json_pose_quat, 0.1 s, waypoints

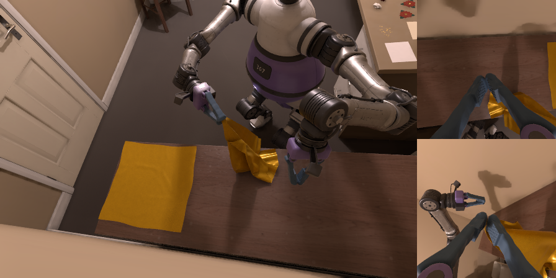R 571 236 1114, 5 100 -8, 23 -9 -97, 1. L 532 506 1087, 37 22 -90, 80 -57 19, 0. Camera 754 577 1688, -17 -47 -87, -79 59 -17
{"right": {"position": [0.571, 0.236, 1.114], "rotation": [0.671, -0.732, -0.067, -0.099], "gripper": 0.001}, "left": {"position": [0.532, 0.506, 1.087], "rotation": [0.008, -0.860, -0.461, -0.219], "gripper": 0.000}}

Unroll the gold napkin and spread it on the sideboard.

{"right": {"position": [0.573, 0.244, 1.143], "rotation": [0.657, -0.719, -0.160, -0.160], "gripper": 0.000}, "left": {"position": [0.540, 0.522, 1.101], "rotation": [0.033, -0.895, -0.368, -0.250]}}
